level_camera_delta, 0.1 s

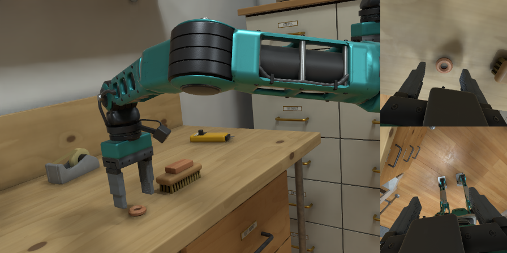R 432 111 906, 0 100 0, 99 0 13, 94. L -147 284 734, 0 100 0, 61 0 79, 68. Camera 327, -2 20 98, 99 11 0

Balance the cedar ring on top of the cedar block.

R500500500 L501513501
